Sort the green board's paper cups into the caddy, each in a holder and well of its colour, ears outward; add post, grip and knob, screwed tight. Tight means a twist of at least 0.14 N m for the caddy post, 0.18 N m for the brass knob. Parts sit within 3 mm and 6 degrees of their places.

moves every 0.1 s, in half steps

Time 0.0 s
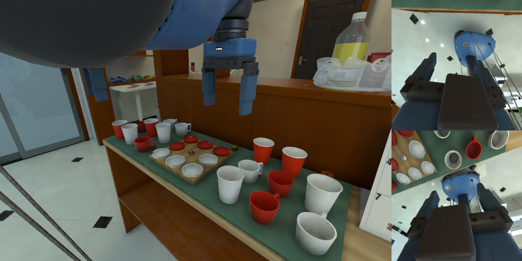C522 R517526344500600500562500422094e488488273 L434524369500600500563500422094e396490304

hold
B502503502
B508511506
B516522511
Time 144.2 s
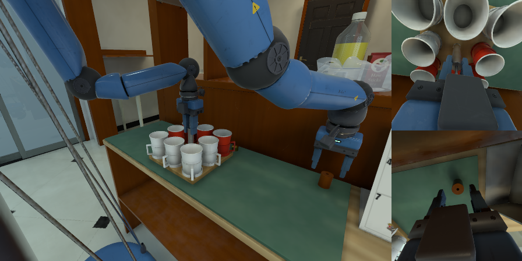C522 R601581363509599510574500433059e526500327 L495568409500600500425500567024e419516385

R500510498
R502522498
R502530498
R502534500
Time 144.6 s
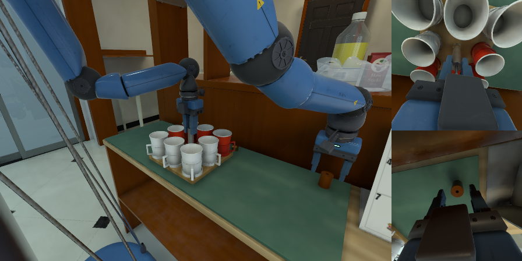C522 R601585363509599510575500433059e528498328 L495568409500600500425500567024e419516385

R500530500
R500518500500500500463 L500500500500500500526
R498508500
hold
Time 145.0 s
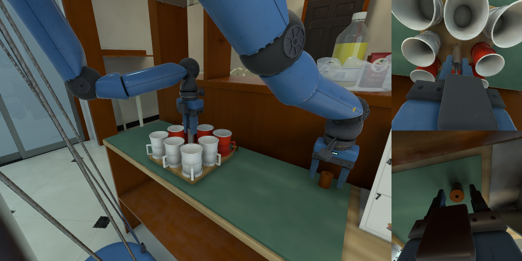C522 R601590363508599509575500433059e531495329 L495568409500600500425500567024e419516385

hold
hold
hold
hold
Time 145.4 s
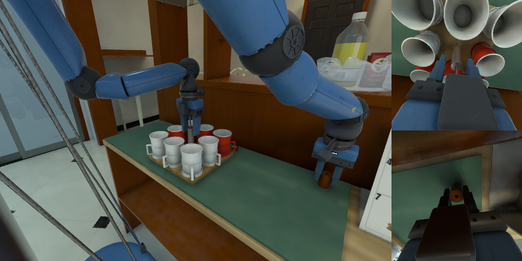C522 R601590363508599509575500433031e531495329 L495568409500600500425500567050e419516385

L498498500
R500498500 L498496500
R500488500 L500486500
R500474500 L500470500
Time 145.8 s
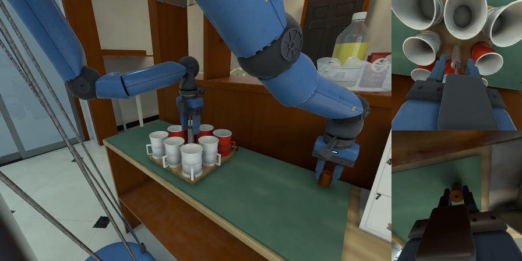C522 R601588363508599509575500433031e530496329 L495566409500600500425500567050e419516385

R492450504 L500444500500500496500
R479428509 L500424500502500494500
R461416516500498500500 L496424502502500494500
R445412523500496500500 L492434504502498494500
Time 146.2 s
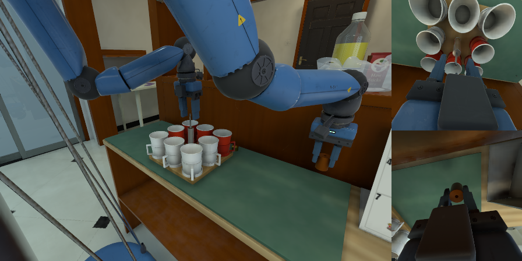C522 R595572366509599510575500434031e520504326 L495550409504600501425502566050e420516385

R426406532500494500500 L477452513502490494500
R405400542500492502500 L457474521500482492500
R391398547500492502500 L428490534501474490500
R385400549500492502500 L403496542503464490500
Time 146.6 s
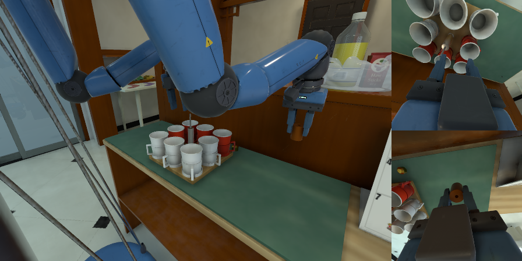C522 R578553373509599510578500437031e506511325 L485545414510599503418506557050e411518384

R385414549500492500500 L389500547502458492500
R387434549502490500500 L383502551502456494500
R387458549502490500500 L381502553502456498500
R387482551502492500500 L381500553502456500500
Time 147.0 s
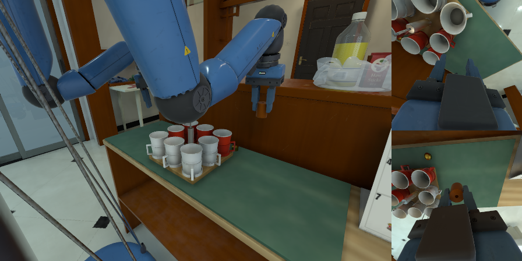C522 R550538385509599512582499443031e496515326 L457545426513599509403511523050e394520377

R387494551502492500500 L381500553502454500500
R387498551504492500500 L379502553502454502500
R387500551504492500500 L387502549500458502500
R387502551504490500500 L401502542500464502500
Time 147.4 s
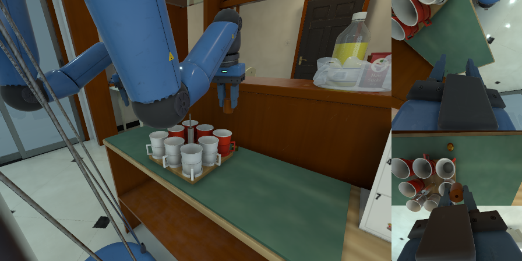C522 R525538396510598515585499448031e486517326 L432545437510599512401511491050e388520368

R387502549502490502500 L424516531498472506500
R389500549502492502500 L451534519491482509500
R399500544500492502500 L473550508487490509500
R416502537500494504500 L490564503488496507500
